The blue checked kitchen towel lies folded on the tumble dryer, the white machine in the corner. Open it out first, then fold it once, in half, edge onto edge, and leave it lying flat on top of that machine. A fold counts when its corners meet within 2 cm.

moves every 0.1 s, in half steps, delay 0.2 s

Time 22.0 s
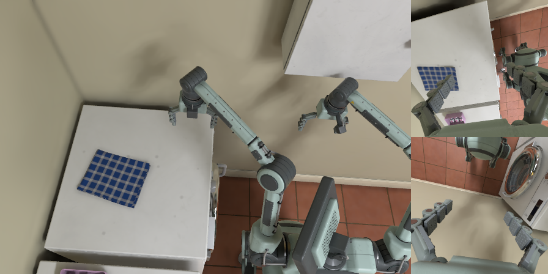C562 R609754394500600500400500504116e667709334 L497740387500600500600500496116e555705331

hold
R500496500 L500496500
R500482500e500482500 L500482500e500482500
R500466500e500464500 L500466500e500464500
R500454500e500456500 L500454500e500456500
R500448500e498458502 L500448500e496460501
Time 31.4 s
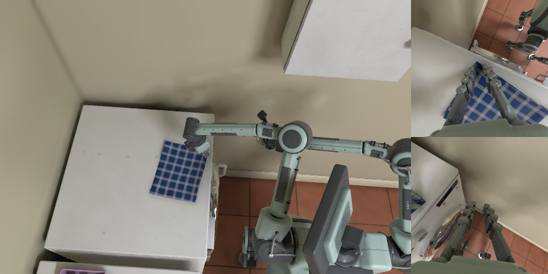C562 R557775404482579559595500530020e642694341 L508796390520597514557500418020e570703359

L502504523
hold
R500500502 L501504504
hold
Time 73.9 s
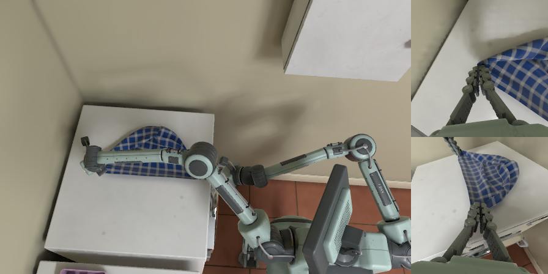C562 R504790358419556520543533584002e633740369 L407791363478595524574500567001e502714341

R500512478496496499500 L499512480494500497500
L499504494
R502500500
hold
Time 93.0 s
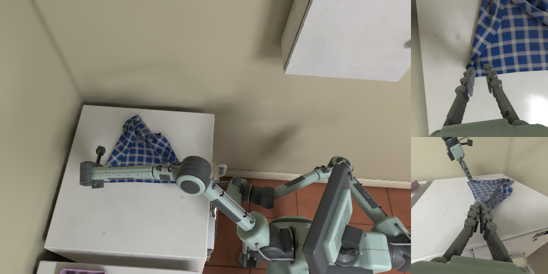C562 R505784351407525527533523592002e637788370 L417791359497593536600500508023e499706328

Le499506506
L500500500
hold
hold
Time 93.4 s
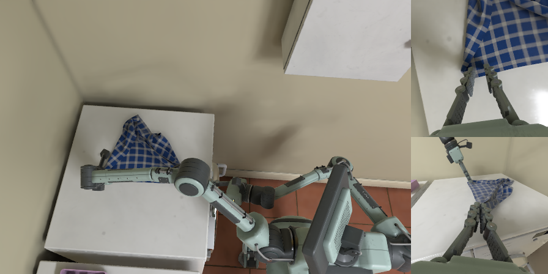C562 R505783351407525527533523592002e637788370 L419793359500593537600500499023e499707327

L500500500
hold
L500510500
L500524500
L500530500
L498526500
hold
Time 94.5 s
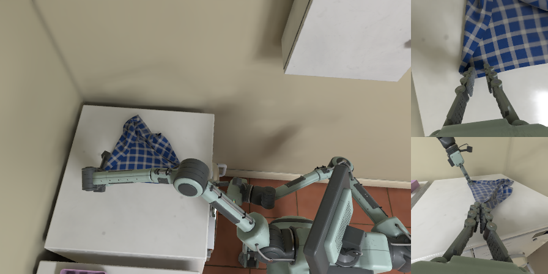C562 R506783351407525527533523592002e637788370 L419796359500593537600500499023e497708327

L498510498498500500490
hold
hold
R498500500 L498508500500498500492
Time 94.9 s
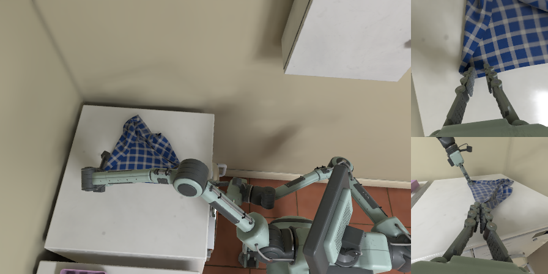C562 R506784351407525527533523592002e637788370 L419796359501593537600499498020e497709328

hold
hold
L498506500500500502500
hold
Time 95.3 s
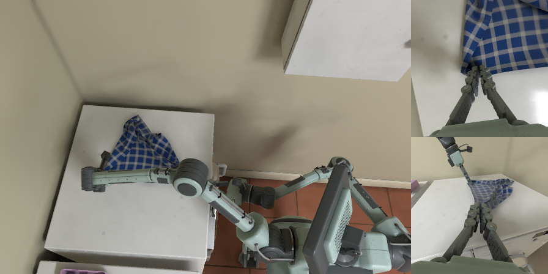C562 R505783351407525527533523592002e637788370 L419797359501593537600499499005e497709328

hold
hold
L498502500500500500495
L498504500
hold
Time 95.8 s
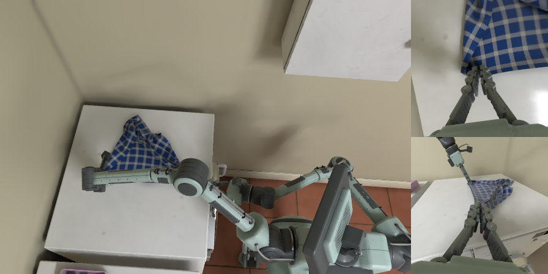C562 R505783351407525527533523592002e637788370 L419797359501593537600500499005e497708328

hold
hold
L498504498
hold
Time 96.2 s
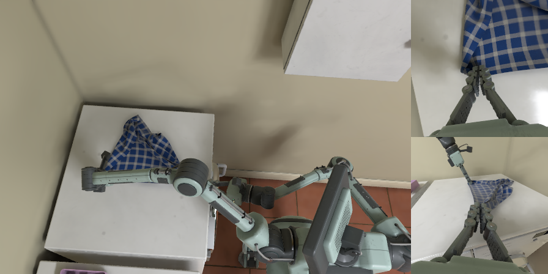C562 R505783351407525527533523592002e637788370 L419797359501593537600499499002e497708328

hold
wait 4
R499478506501500496500 L500472502508496503500e515486507
R498456514503498492500 L501438506515494507500e532470505
R499440518504498490500 L504408511521494510500e544462505
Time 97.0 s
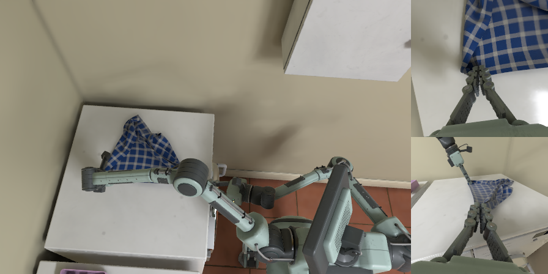C562 R505783351407525527533523592002e637787370 L419796359501593538600500499002e499707328

R498432522504498490500 L506396511524492512500e549462510
R498426526504498490500 L506392515526492513500e551466513
R499424528506500491500e501408508 L507394521524492512500e547468508
R500420538507504493500e507400505 L505398533522490514500e549468508
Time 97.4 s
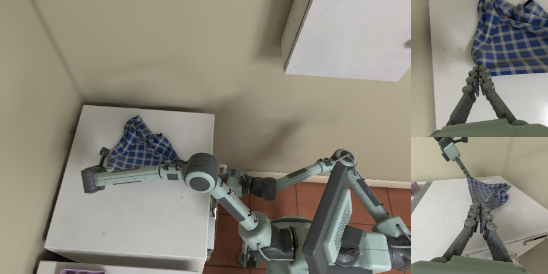C562 R505769355409531527533518593002e635771373 L420776361490584553600508506002e509699330

R502416551509506497500e508416499 L505402545520488515500e555478525
R502414559510506500500e509436497 L505406556520486515500e558484530
R502414563512508500500e505446495 L504408560518486515500e558482520
R502412561512508500500e503450492 L503406557517484517500
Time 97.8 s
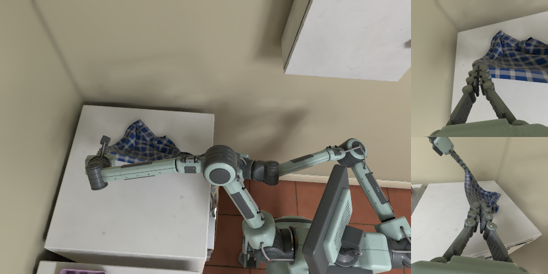C562 R505752365411534531536512592002e637752373 L421754369477573564597517516001e521694334

R504414560512508500500e500450490 L504406558519484517500
R503416563512508502500e500448488 L506410560519486517500
R503418565512510504500e507434483 L504414561518486515500
R504426574511512506500e505448485 L504422572516486513500
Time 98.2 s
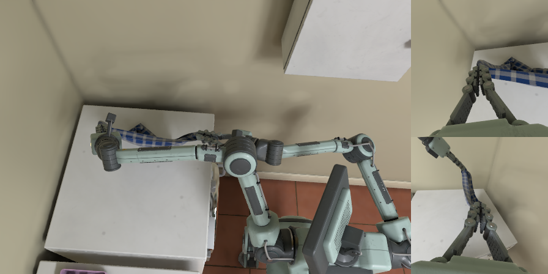C562 R505735377413532538541505591002e637743372 L422735380463562569593525528001e530691337

R504434584511512510500e500474490 L506432584514488513500
R505442590508512513500e493490495 L505442592514488513500
R505444592508514513500e489496494 L504446594514488511500
R505448592510514514500e487496494 L504448594514488511500
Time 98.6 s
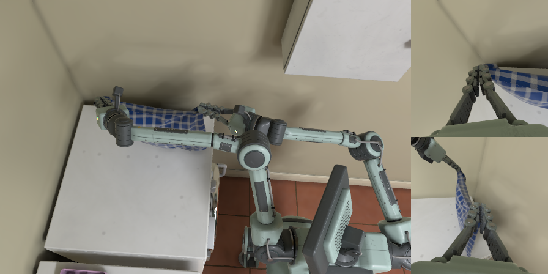C562 R506718393415525547548499588002e637733368 L423718396450549571587530540001e538691342

R505458592510512516500 L505456592512490510500
R505474588510510514500 L505472588511492510500
R503488578510508512500 L505486580509492508500
R503494563508508512500 L503492565507494507500
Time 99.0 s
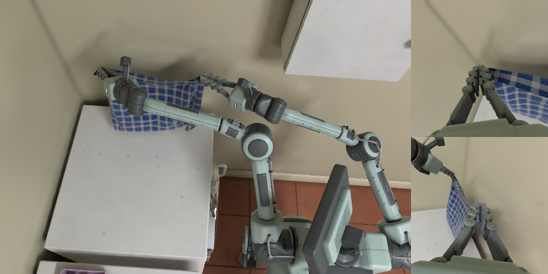C562 R507706416418512556557500582002e633733367 L425706420440537571580532551001e542699354

R502496547505506509500 L504494549505496505500
R502498525 L502496525504498503500
R501500508
hold
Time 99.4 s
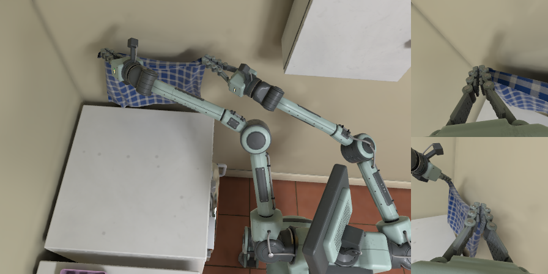C562 R507705428420504560560500580002e631735367 L425705433435532569576533556001e542704359

hold
L502500502
R500500498502500500500
hold
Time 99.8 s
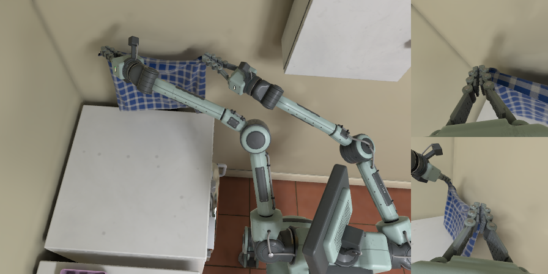C562 R507705429420504560560500580002e631735367 L425705433435531570576533556001e542704359

hold
hold
hold
hold
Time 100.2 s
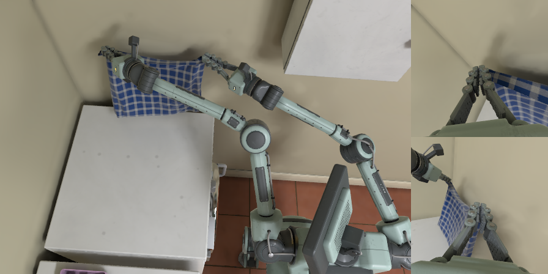C562 R507705429420503560560500580002e631735367 L425705433435531570576533556001e542704359

hold
hold
hold
hold
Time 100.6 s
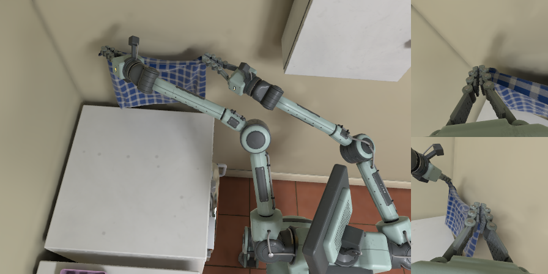C562 R507705429420503560560500580002e631735367 L425705433435531570576533556001e542704359

hold
hold
hold
hold
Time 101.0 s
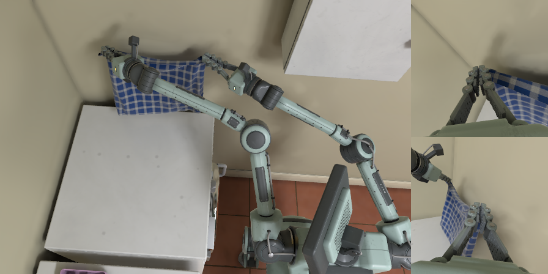C562 R507705429420503560560500580002e631735367 L425705433435531570576533556001e542704359

hold
hold
hold
hold
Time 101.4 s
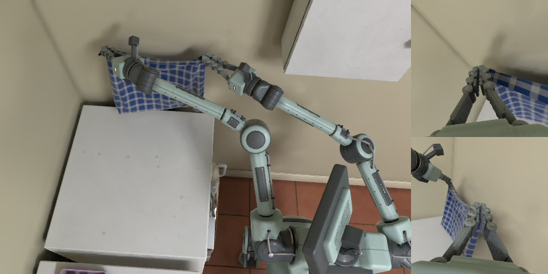C562 R507705429420503560560500580002e631735367 L425705433435531570576533556001e542704359

hold
hold
hold
hold
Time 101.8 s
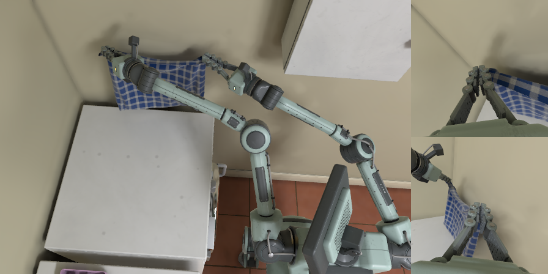C562 R507705429420503560560500580002e631735367 L425705433435531570576533556001e542704359

hold
hold
hold
hold
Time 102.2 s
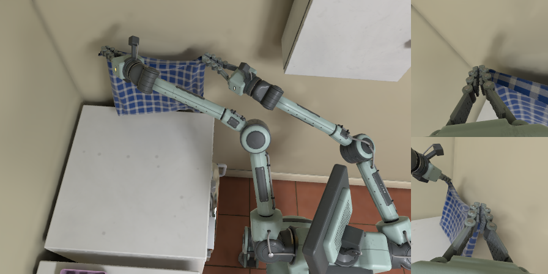C562 R507705429420503560560500580002e631735367 L425705433435531570576533556001e542704359

hold
hold
hold
hold
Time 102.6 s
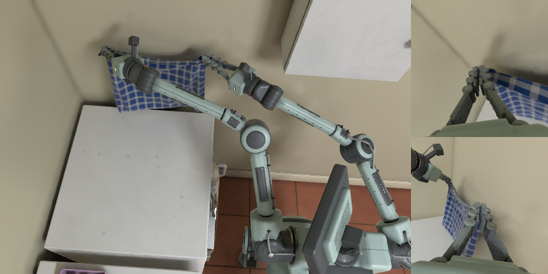C562 R507705429420503560560500580002e631735367 L425705433435531570576533556001e542704359

hold
hold
hold
hold
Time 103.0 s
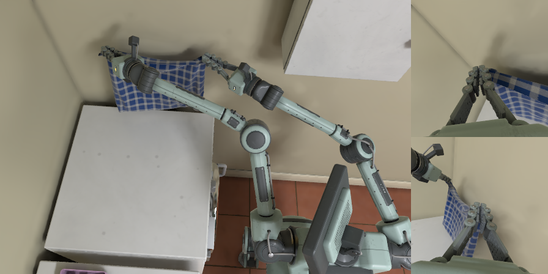C562 R507705429420503560560500580002e631735367 L425705433435531570576533556001e542704359

hold
hold
hold
hold
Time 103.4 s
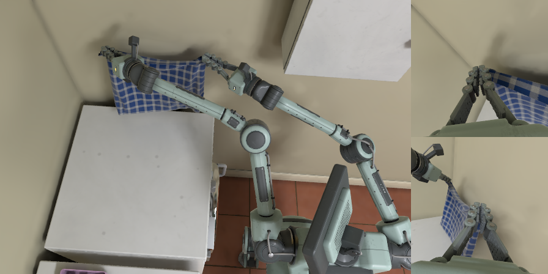C562 R507705429420503560560500580002e631735367 L425705433435531570576533556001e542704359

hold
hold
hold
hold
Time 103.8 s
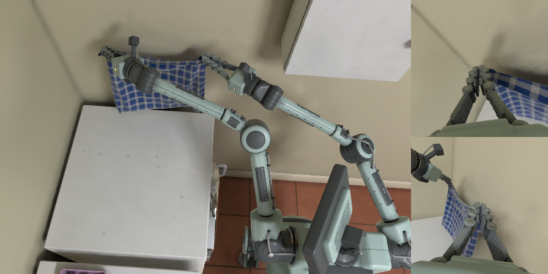C562 R507705429420503560560500580002e631735367 L425705433435531570576533556001e542704359

hold
hold
hold
hold
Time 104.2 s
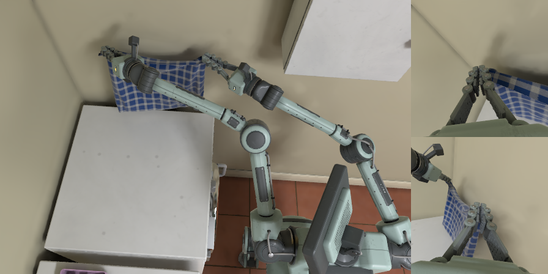C562 R507705429420503560560500580002e631735367 L425705433435531570576533556001e542704359

hold
hold
hold
hold
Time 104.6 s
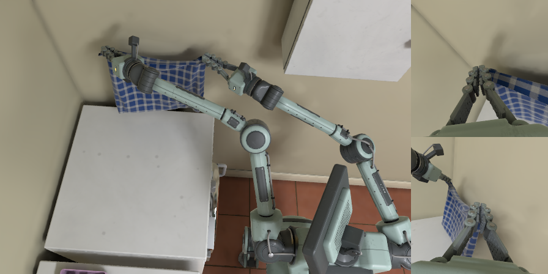C562 R507705429420503560560500580002e631735367 L425705433435531570576533556001e542704359

hold
hold
hold
hold
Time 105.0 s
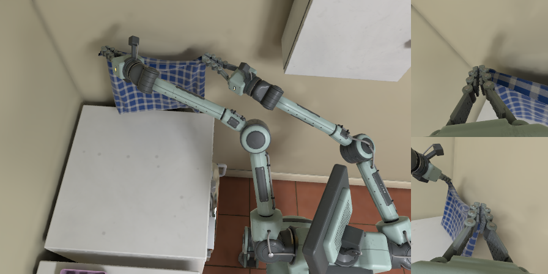C562 R507705429420503560560500580002e631735367 L425705433435531570576533556001e542704359

hold
hold
hold
hold
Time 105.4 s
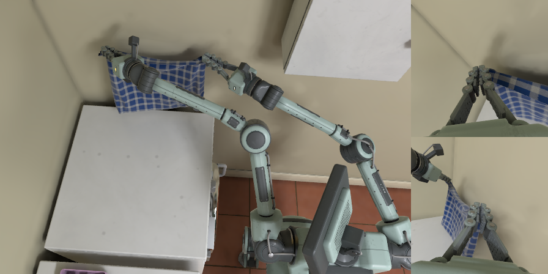C562 R507705429420503560560500580002e631735367 L425705433435531570576533556001e542704359

hold
hold
hold
hold
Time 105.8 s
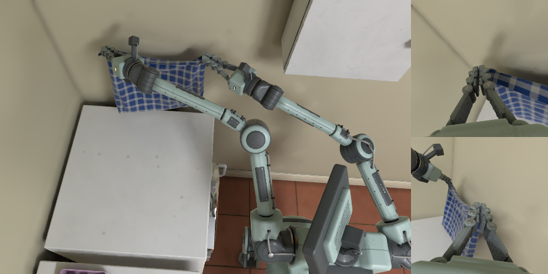C562 R507705429420503560560500580002e631735367 L425705433435531570576533556001e542704359

hold
hold
hold
hold
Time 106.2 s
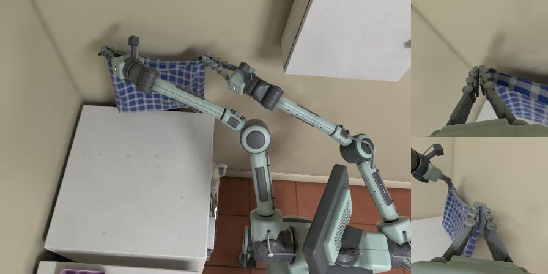C562 R507705429420503560560500580002e631735367 L425705433435531570576533556001e542704359

hold
hold
hold
hold
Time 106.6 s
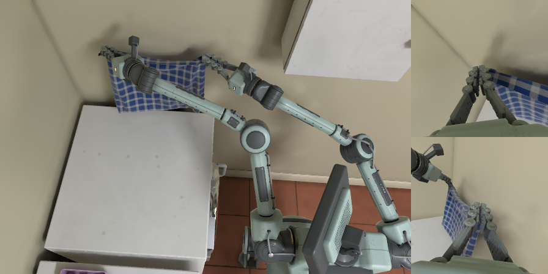C562 R507705429420503560560500580002e631735367 L425705433435531570576533556001e542704359

hold
hold
hold
hold
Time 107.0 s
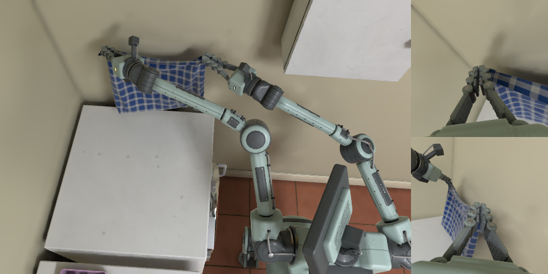C562 R507705429420503560560500580002e631735367 L425705433435531570576533556001e542704359

hold
hold
hold
hold
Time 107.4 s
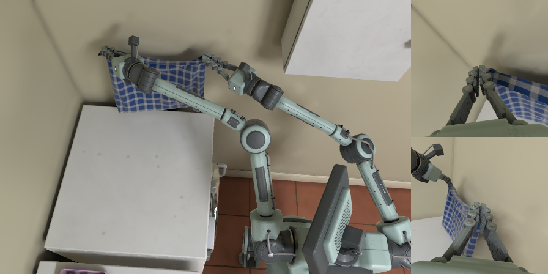C562 R507705429420503560560500580002e631735367 L425705433435531570576533556001e542704359

hold
hold
R500520478496498501500 L500518476498502498500
R498542453492496501500 L498538449495506495500
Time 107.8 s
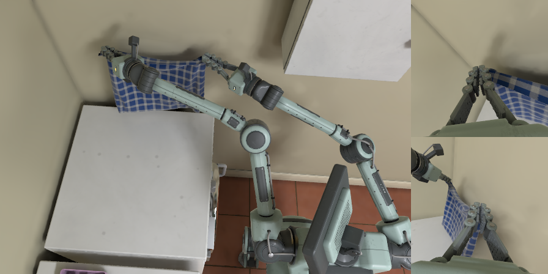C562 R507705429420503560560500580002e631735367 L425705433435531570576533556001e542704359

R495558436488494500500 L499554431491510492500
R494570428484494497500 L497564424488510488500
R496578428483494495500e520528514 L496574426484512485500
R496582430483496493500 L494580430480512485500
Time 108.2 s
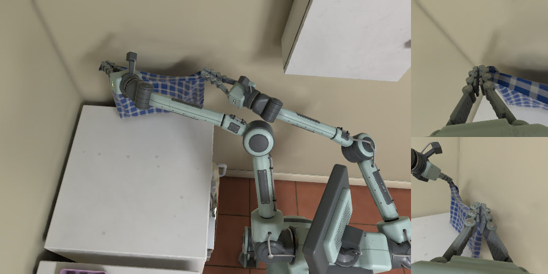C562 R507717416418508557557507582002e636742371 L425716419442539571581531549001e543699353

R495584432481496491500 L494582430480510485500e469490479
R493584432482494489500 L493582432480510485500e465492480
R493584432482494489500 L493582432480512485500e462498483
R493586432480496488500 L494584430478512484500e458504487
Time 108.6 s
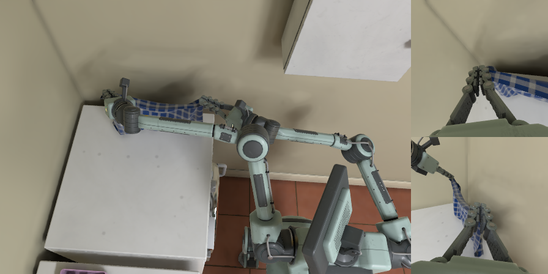C562 R506732402417518553555514582002e638747373 L424731406451553570587528539001e539697350

R494584430482496489500 L494584430478512484500
R496582430482494489500 L493580432480512485500
R495580432482490489500 L493580434480512485500
R495582434484486487500 L493582434478512486500
